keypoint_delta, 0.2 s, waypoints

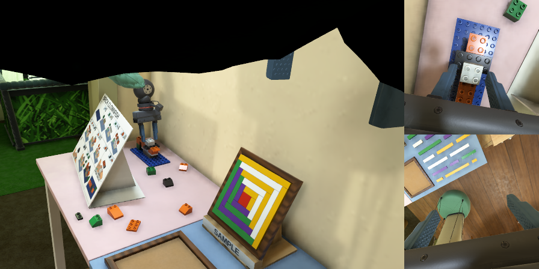R 94 54 250, 0 100 0, 35 0 -93, 110. L -188 585 1360, 15 97 -21, -81 0 -59, 47. Base. Camera 672, 2 38 93, 100 -6 0

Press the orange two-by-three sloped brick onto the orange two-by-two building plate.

R500500500501500499501501499 L504477482502501500501501502 B500500500
